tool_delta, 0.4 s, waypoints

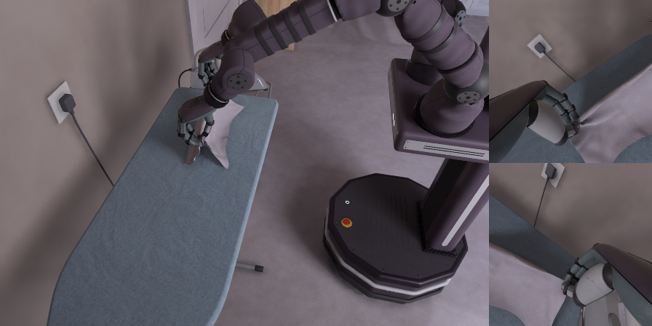R -101 648 991, -1 100 0, -98 -1 21, 0, tips 17 41 138, 18 53 142, 5 45 139, -12 42 136, -27 45 121. L -128 660 761, -2 100 1, 99 2 -13, 0, tips 16 -37 138, 22 -51 140, 4 -47 139, -13 -46 136, -28 -48 121. Camera 1622, -1 71 71, 100 1 0

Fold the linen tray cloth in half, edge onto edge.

R494503458497499498500t502528486i500477489m500494496r500501500l500501500 L507497455501500500500t501486495i498509496m500502499r500500500l500499500
